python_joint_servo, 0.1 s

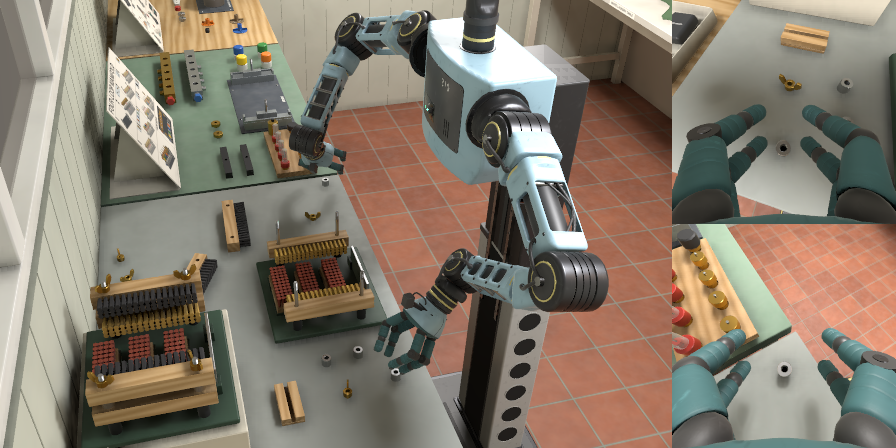R joints 46 71 -91 110 -130 101 81, 254 -451 68, -36 -61 -71, -86 50 0, 72, tips 19 -44 131, 19 44 131, -19 44 131, -19 -44 131. L joints 11 73 -87 134 -33 -76 -155, 295 284 65, 71 20 -68, 26 -97 -1, 34, tips 19 25 131, 19 -25 131, -19 -25 131, -19 26 131. Torso joints 860. Base. Camera 632 1227 1115, -19 -78 -59, -97 24 -1
right.servo_j([0.795, 1.232, -1.588, 1.912, -2.267, 1.759, 1.415])
right.gripper.move(0.072)
right.move_thumb(0.019, -0.044, 0.131)
right.move_index(0.019, 0.044, 0.131)
right.move_middle(-0.019, 0.044, 0.131)
right.move_ring(-0.019, -0.044, 0.131)
left.servo_j([0.187, 1.279, -1.512, 2.330, -0.577, -1.319, -2.699])
left.gripper.move(0.034)
left.move_thumb(0.019, 0.025, 0.131)
left.move_index(0.019, -0.025, 0.131)
left.move_middle(-0.019, -0.025, 0.131)
left.move_ring(-0.019, 0.026, 0.131)
torso.move(0.860)
base.move(0.000, 0.000, 0.000)

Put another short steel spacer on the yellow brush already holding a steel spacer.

right.servo_j([0.795, 1.233, -1.588, 1.914, -2.267, 1.758, 1.415])
left.servo_j([0.201, 1.306, -1.501, 2.357, -0.521, -1.291, -2.722])
left.move_middle(-0.019, -0.026, 0.131)
